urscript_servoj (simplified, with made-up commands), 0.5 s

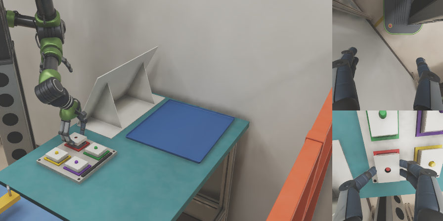R joints 97 -32 111 31 -104 43, 125 -360 911, 5 -10 -99, -78 -62 3, 45, tips 0 -31 145, 12 31 147, -12 31 147. L joints -4 -49 124 0 -108 -1, 99 220 945, 12 -1 -99, -99 9 -12, 126, tips 0 75 145, 12 -74 147, -12 -74 147. Torso joints 832. Base. Camera 74 -1545 1695, 29 81 -50, 94 -33 1
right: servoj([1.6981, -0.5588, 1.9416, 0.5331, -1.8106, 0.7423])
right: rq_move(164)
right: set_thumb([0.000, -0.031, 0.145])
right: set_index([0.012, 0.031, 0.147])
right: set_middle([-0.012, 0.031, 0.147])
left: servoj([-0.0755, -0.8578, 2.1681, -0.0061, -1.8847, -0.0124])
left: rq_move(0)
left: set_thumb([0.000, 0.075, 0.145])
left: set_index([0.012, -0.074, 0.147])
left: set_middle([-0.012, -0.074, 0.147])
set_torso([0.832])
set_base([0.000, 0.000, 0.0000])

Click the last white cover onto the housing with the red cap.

right: servoj([1.6855, -0.5461, 1.9193, 0.5315, -1.8058, 0.7563])
right: rq_move(195)
right: set_thumb([0.000, -0.007, 0.138])
right: set_index([0.012, 0.010, 0.141])
right: set_middle([-0.012, 0.009, 0.141])
set_base([0.000, 0.000, 0.0002])
